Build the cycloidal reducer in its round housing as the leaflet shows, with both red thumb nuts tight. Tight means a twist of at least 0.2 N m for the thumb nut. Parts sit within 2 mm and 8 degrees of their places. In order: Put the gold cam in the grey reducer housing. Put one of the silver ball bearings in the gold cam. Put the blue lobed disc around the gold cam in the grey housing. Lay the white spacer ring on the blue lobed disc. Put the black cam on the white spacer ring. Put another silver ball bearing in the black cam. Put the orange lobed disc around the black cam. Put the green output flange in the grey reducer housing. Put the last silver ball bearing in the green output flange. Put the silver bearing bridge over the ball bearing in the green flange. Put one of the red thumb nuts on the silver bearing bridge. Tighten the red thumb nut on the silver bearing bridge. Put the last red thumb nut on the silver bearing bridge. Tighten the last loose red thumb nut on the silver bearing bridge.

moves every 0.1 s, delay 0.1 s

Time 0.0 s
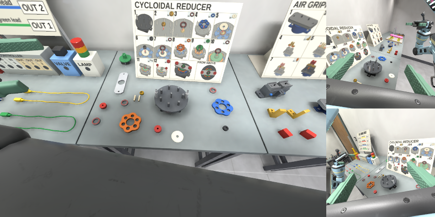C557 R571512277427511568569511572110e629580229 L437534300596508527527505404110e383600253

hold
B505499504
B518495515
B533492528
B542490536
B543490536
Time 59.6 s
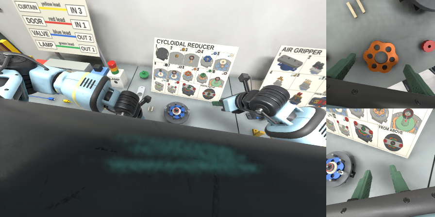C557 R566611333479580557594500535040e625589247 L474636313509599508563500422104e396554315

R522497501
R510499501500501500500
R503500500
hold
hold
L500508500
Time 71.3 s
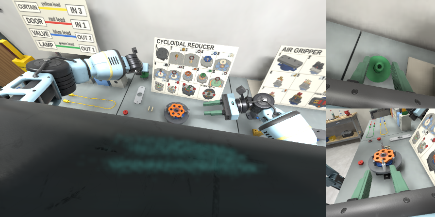C557 R547615325406534510510500599040e620596246 L466631412508573568599500489046e415563321

L500508500
hold
hold
L500500500500500501460
L500500500500500501460
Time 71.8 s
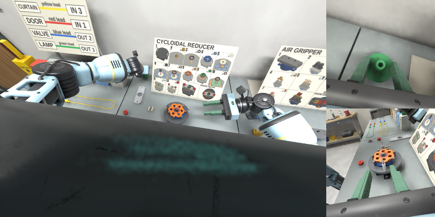C557 R547615325406534510510500599040e620596246 L466635412508573568599500489046e416565320

L500500500500500500462
hold
hold
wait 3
L500492500
L500483500
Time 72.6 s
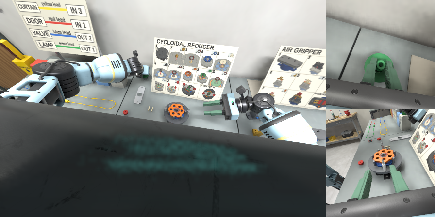C557 R547615326406534510510500599040e620596246 L466635412507573568599500489019e416565320

L501471498501501500500e489482502
L501465493500503500500
L501467483500507500500
L503474474500511500500
L504482464500515500500
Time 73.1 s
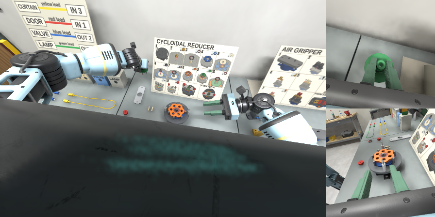C557 R547615325406534510510500599040e620596246 L467620409511573568599500484019e408557320

L506485458500518500500
L506488455499518500500e468488484
L506489455499518500500e471487485
L508488455500519500500e474488484
L509488455500519500500e477490485
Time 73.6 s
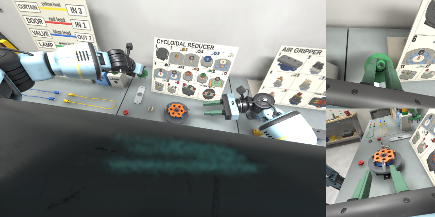C557 R547615325406534510510500599040e620596246 L469613389528573562591501458019e391551312

L512486458500518499500e482489487
L515492460499518500500
L519492462500519500500
L522494464500519500500
L525496466499518500500
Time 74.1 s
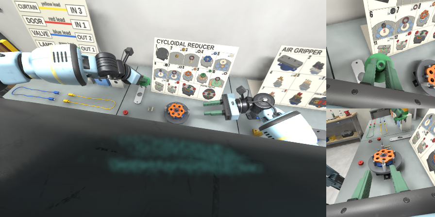C557 R547615325406534510510500599040e620596246 L477606364549573548569501428019e382546306

L528496468499518500500e508493507
L533497471500518500500e514493511
L537499472500518500500e519495515
L539499474500518500500e523496517
L539501475500518500500e526497518
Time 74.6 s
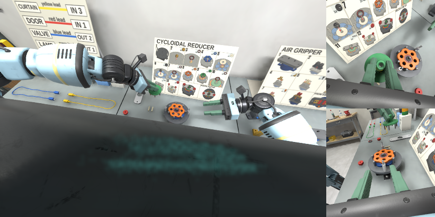C557 R547615326406534510510500599040e620596246 L493605348562573529541501409019e388543311

L539500475500518499500e529496517
L538502475499518500500
L535504477500516500500
L529509480500514500500
L518514487500509499500
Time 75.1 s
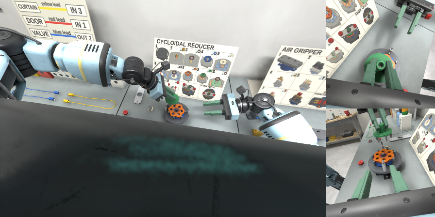C557 R547615325406534510510500599040e620596246 L513606334567573507510500400019e403542320

L509518493500504499500
L503519498
L501516499500501500500
L500511501
L500507501
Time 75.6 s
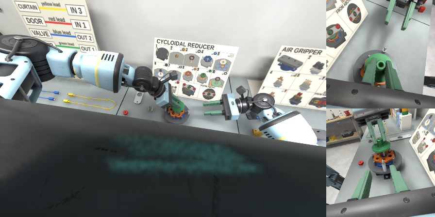C557 R547615325406534510510500599040e620596246 L519614330568573501501500400019e409548322

L500503500
hold
hold
hold
L499500500500507500500
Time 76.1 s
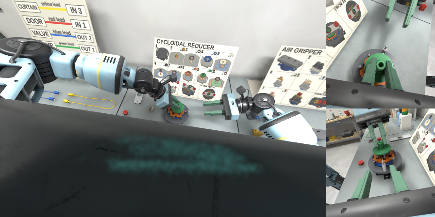C557 R547615325406534510510500599040e620596246 L519617331568573500500500400019e409549322

L499501501500513500500
L500501501500516500500
L500502499500515500500
L500504499500509500500e504507500
L500506500
